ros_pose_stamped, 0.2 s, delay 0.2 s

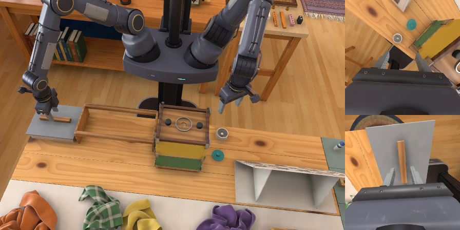R 409 -492 99, 0 0 -100, -100 0 0, 42. L 385 257 261, 0 0 -100, 57 -82 0, 73. Camera 1058 42 1122, -57 -1 -82, -9 99 6
right_pose: {position: {x: 0.4092, y: -0.4921, z: 0.0993}, orientation: {x: -0.707, y: 0.707, z: 0.000, w: 0.000}}
right_gripper: {position: 0.0418}
left_pose: {position: {x: 0.3851, y: 0.2574, z: 0.2611}, orientation: {x: 0.955, y: 0.298, z: 0.000, w: 0.001}}
left_gripper: {position: 0.0732}

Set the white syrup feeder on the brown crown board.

right_pose: {position: {x: 0.4093, y: -0.4923, z: 0.0991}, orientation: {x: -0.707, y: 0.707, z: 0.000, w: 0.000}}
left_pose: {position: {x: 0.3624, y: 0.2798, z: 0.1663}, orientation: {x: 0.965, y: 0.262, z: 0.000, w: 0.000}}
